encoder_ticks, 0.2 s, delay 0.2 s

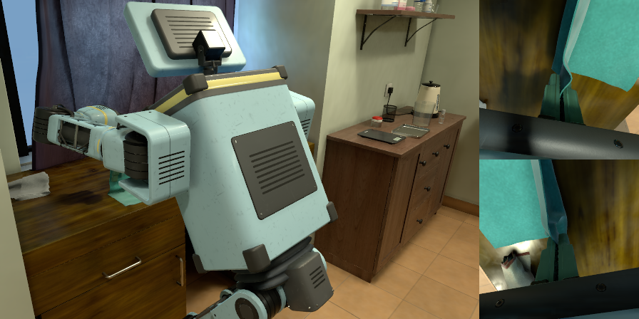R joints 129 27 -111 96 89 -69 -21, 551 -117 838, 13 0 -99, 99 1 13, 2. L joints 123 18 -105 89 83 -84 -16, 551 90 831, 13 17 -98, -99 0 -13, 2. Torso joints 364. Base. Camera -637 696 1399, 63 -69 -36, -72 -69 4
3517,2350,785,3139,3062,1258,1807,2,3451,2250,855,3066,2990,1098,1862,2,364,0,0,2048

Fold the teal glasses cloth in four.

3531,2389,750,3299,2904,1293,1976,0,3462,2278,822,3214,2883,1120,2012,0,365,0,0,2048
